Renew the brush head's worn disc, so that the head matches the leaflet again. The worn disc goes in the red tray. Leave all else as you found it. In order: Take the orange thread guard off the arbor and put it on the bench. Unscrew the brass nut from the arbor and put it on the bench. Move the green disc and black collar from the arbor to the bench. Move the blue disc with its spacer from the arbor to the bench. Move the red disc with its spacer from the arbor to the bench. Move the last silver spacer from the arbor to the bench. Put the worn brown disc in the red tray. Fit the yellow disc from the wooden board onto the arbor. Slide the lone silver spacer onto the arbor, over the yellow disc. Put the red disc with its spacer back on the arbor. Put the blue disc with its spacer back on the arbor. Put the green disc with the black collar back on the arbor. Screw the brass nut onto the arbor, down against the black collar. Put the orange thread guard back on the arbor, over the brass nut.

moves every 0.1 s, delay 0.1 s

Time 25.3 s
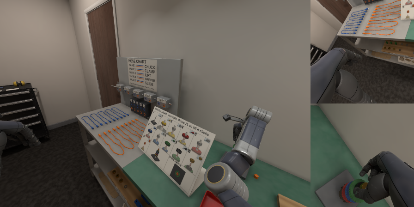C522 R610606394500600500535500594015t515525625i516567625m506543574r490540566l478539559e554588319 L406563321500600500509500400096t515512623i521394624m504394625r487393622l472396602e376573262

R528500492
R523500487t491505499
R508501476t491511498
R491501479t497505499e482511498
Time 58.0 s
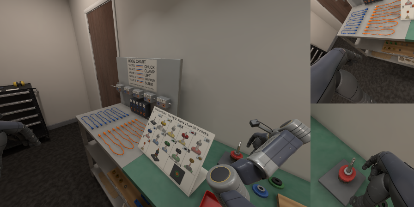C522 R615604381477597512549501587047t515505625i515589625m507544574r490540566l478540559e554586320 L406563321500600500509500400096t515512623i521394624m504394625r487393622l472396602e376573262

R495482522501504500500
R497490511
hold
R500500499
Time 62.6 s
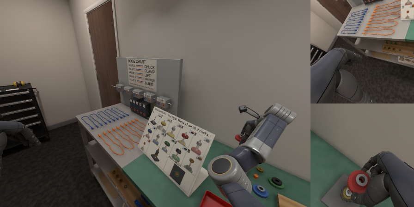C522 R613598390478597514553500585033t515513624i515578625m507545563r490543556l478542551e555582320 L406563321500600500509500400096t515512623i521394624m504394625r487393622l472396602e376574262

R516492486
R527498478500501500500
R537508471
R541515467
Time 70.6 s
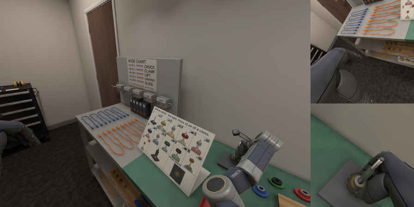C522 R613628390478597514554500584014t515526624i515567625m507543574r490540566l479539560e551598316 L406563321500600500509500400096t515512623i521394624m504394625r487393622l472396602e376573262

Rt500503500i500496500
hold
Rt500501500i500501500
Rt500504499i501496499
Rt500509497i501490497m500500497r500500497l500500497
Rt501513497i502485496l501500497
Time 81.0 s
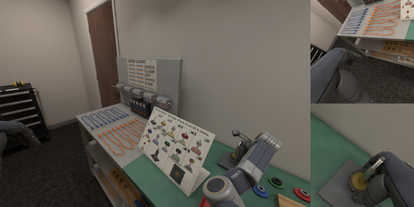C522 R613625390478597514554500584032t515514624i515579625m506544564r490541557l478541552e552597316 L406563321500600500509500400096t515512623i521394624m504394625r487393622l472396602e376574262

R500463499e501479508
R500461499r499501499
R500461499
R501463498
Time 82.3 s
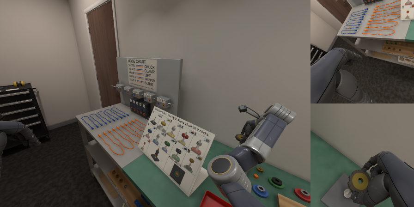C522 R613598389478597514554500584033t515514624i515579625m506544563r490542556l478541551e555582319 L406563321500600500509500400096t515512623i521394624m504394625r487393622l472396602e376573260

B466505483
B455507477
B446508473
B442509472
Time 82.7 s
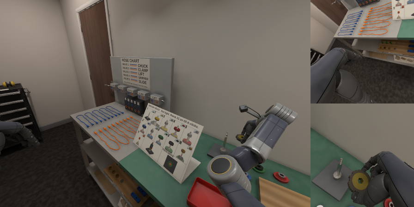C522 R613598389478597514554500584033t515514624i515579625m506544563r490542556l478541551e554582320 L406563320500600500509500400096t515512623i521394624m504394625r487393622l472396602e376573261

B443509472
B447508473
B455507477
B466505482
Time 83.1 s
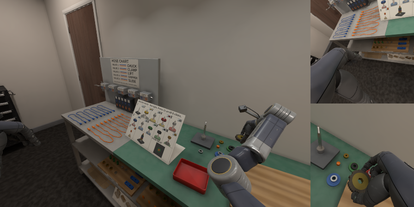C522 R613598390478597514554500584033t515514624i515579625m506544563r490542556l478541551e554582322 L406563322500600500509500400096t515512623i521394624m504394625r487393622l472396602e376574263

B479503489
B492501496
hold
hold
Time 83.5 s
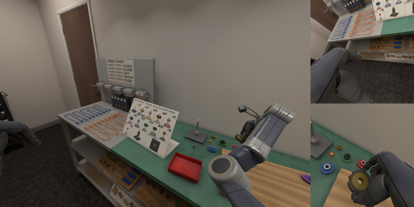C522 R613598390478597514554500584033t515514624i515579625m506544563r490542556l478541551e555582321 L406563322500600500509500400096t515512623i521394624m504394625r487393622l472396602e376574263

hold
hold
hold
hold
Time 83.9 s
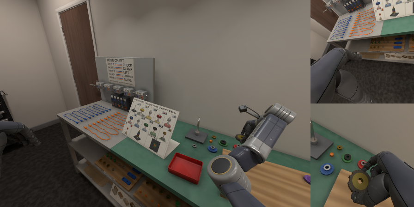C522 R613598389478597514554500584033t515514624i515579625m506544563r490542556l478541551e554582321 L406563321500600500509500400096t515512623i521394624m504394625r487393622l472396602e376573262

hold
R500501500
hold
R498499498500499500500
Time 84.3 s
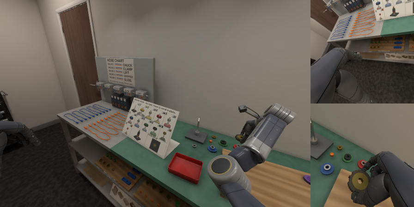C522 R613598389478597514554500584033t515514624i515579625m506544563r490542556l478541551e554582320 L406563321500600500509500400096t515512623i521394624m504394625r487393622l472396602e376573262

R491500498500497500500
R482502497500494499500
R470508496500490499500
R460513496499487499500
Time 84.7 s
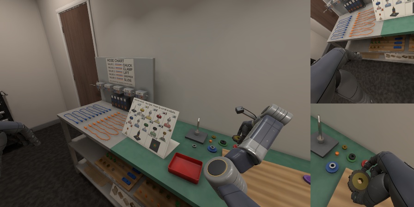C522 R607599389478597512548500588033t515514624i515579625m506544563r490542556l478541551e552583320 L406563321500600500509500400096t515512623i521394624m504394625r487393622l472396602e376573262

R456515496499486499500
R455515495499485499500e472514492
R455516494499485499500
R455516495500485499500
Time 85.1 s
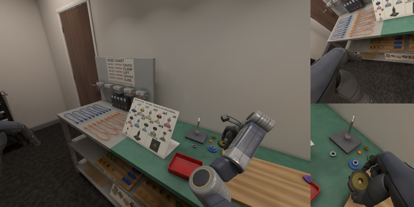C522 R585607387478597506525500597033t515514624i515579625m506544563r490542556l478541551e538592317 L406563321500600500509500400096t515512623i521394624m504394625r487393622l472396602e376573262

R455516495500485498500
R455515495500485498500
R455515495499485499500e479511488
R455516495499485499500e480509488
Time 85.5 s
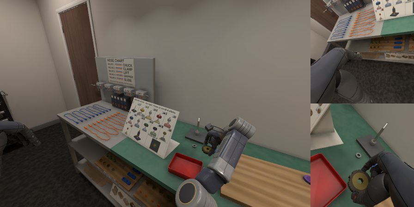C522 R564614385481598500502500600033t515514624i515579625m506544563r490542556l478541551e528599311 L406563321500600500509500400096t515512623i521394624m504394625r487393622l472396602e376573262

R455516495500485499500e482511487
R458515495500486499500e485511487
R467511496500489499500e489507490
R477508497501492500500
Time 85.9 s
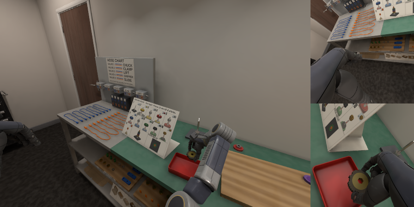C522 R547620383483598497483500598033t515514624i515579625m506544563r490542556l478541551e522603306 L406563321500600500509500400096t515512623i521394624m504394625r487393622l472396602e376573262

R489504498
R499501499500499500500
hold
hold
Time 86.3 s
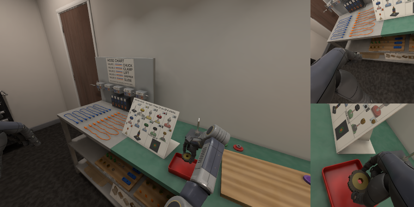C522 R543622383483599496477500597033t515514624i515579625m506544563r490542556l478541551e520604304 L406563321500600500509500400096t515512623i521394624m504394625r487393622l472396602e376574262

R501499499
hold
R500508499
R499521499
R498531498
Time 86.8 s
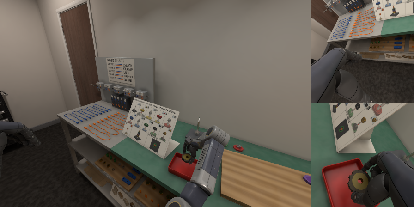C522 R543625383483599496477500597033t515514624i515579625m506544563r490542556l478541551e520605304 L406563321500600500509500400096t515512623i521394624m504394625r487393622l472396602e376574262

R499536499
R500531499
R501521499t501523496i502477496m500501500r500501499e500506495
R501511499t501511499i501489499
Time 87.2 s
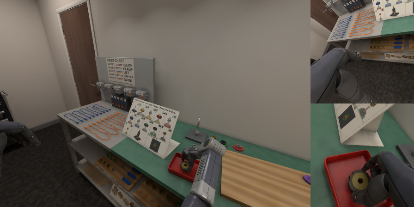C522 R542639383483599496477500597033t515514624i515579625m506544563r490542556l478541551e520612299 L406563321500600500509500400096t515512623i521394624m504394625r487393622l472396602e376574262

Rt500499500i501500500m500499500r500499500
Rt500498500i500501500m500499500r500499500
Rt500498500i500503500
Rt500497500i500503500
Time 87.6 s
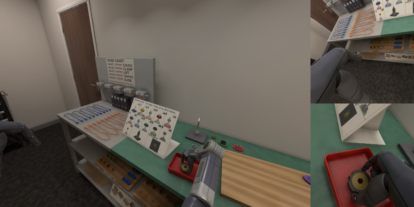C522 R542641383483599496477500597037t515511624i515581625m506544563r490542556l478541551e520612298 L406563321500600500509500400096t515512623i521394624m504394625r487393622l472396602e376574262

Rt500494500i500507500m500500503r500499502l500499501
Rt500495500i500505500m500500506r500499506l500499503
Rt500497500m500499508
Rm500499507l501499506
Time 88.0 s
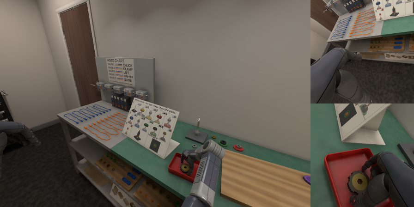C522 R542641383483599496477500597044t515506624i515587626m506544567r490541560l478540553e520612298 L406563321500600500509500400096t515512623i521394624m504394625r487393622l472396602e376574262

Rm500500505r500500502
Rr500500502
Rt500501500r500500502l500500502
Rm500500501r500500502
Rr500500502
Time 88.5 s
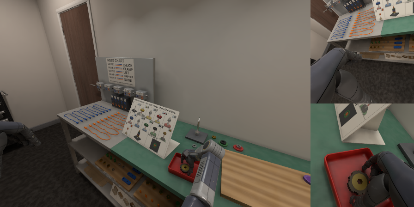C522 R542641383483599496477500597044t515506624i515587625m506543574r490541565l478540559e520612298 L406563321500600500509500400096t515512623i521394624m504394625r487393622l472396602e376574262

hold
R503493498
R505481497500501500500t500499500i500501500
R514475492500504501500t500498500i500502500
R527476486500508501500
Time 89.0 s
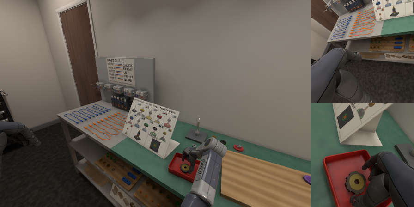C522 R545634381483598497480500598045t515506624i515588626m506543574r490541566l478540559e520611300 L406563321500600500509500400096t515512623i521394624m504394625r487393622l472396602e376574262

R537482481500512501500
R543491477500514501500e506501503
R546497475499515501500
R547498475499515501500
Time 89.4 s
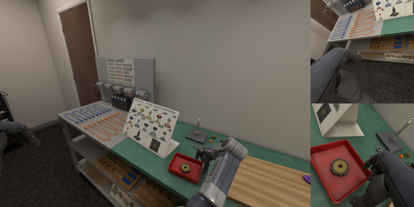C522 R560629373481598500498499600047t515505624i515589625m506543574r490541566l478540559e522611301 L406563321500600500509500400096t515512623i521394624m504394625r487393622l472396602e376574262

R547499476500515501500
R546499475500515501500
R546498475500515501500e513499507
R547498475500515501500e515497508
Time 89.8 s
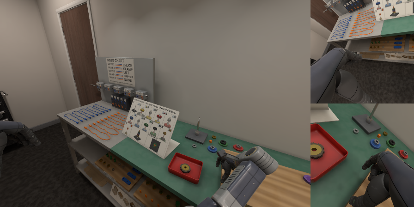C522 R580628363480598505521500598047t515505624i515589625m506543574r490541566l478540559e527613302 L406563321500600500509500400096t515512623i521394624m504394625r487393622l472396602e376573262

R546498476500515501500e518498508
R546499476500515500500e519498508
R546498475500515500500
R546498475500515501500
